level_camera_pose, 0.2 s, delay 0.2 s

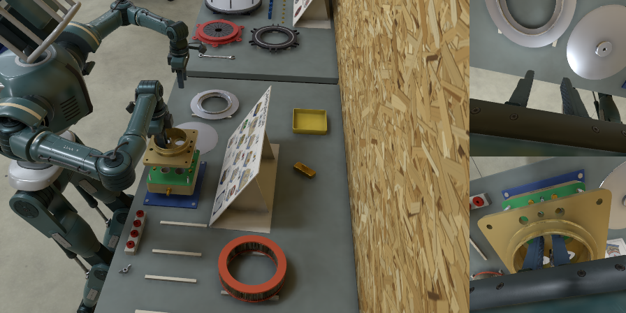R -241 1021 1147, 8 100 -1, 11 0 99, 14. L -212 1037 1526, 0 100 0, -11 0 -99, 43. Base. Camera 2019, -1 68 73, 100 1 0
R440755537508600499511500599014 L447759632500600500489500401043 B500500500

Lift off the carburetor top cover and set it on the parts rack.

R440749537508600499511500599000
